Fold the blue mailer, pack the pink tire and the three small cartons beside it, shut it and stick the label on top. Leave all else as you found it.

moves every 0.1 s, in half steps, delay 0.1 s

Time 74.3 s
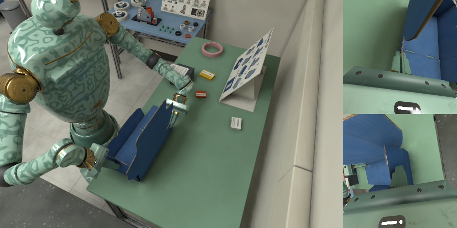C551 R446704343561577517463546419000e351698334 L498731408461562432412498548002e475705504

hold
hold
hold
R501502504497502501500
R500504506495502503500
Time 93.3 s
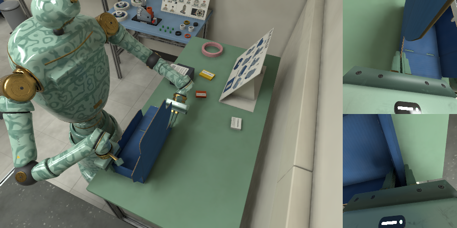C551 R438732356512599500457505410025e367701337 L498731408461562432412498548002e475705504

hold
hold
hold
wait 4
R500500500497502501490 L498502499500502500538
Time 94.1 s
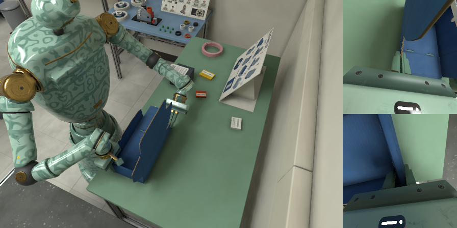C551 R438732356512599500457505410025e366701337 L498731408461562432412498548002e475705504

hold
R500502500497502503490
R500502500497502503490
R498502499497500503492
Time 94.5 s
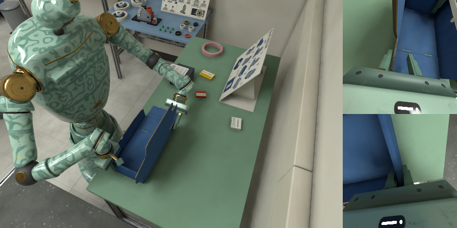C551 R439732356512599500457505410014e366701337 L498732408461562432413498548040e475705504

R498502499497500501493
R498502499499500502494
R498502499499502502495
hold
